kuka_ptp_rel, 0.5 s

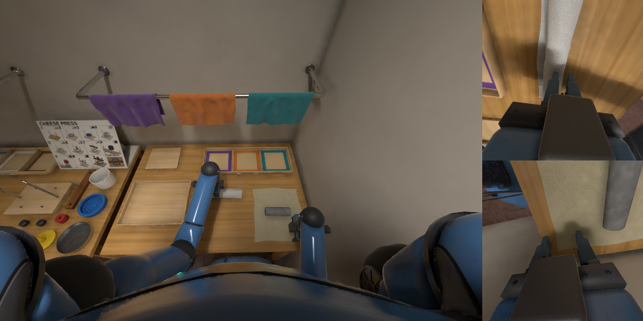R joints 11 -26 128 0 -102 -99, 268 -251 67, 0 0 -100, 100 -3 0, 50. L joints -14 9 94 0 -103 -77, 477 115 64, 0 0 -100, -100 3 0, 18. Torso joints 740. Base. Camera 103 -2 857, 59 -2 -80, -3 -100 0

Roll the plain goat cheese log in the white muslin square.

R: PTP_REL {A1 -0.03, A2 0.13, A3 -0.09, A4 -0.01, A5 -0.08, A6 0.03}
L: PTP_REL {A1 0.11, A2 0.57, A3 -2.34, A4 0.01, A5 1.73, A6 -0.10}
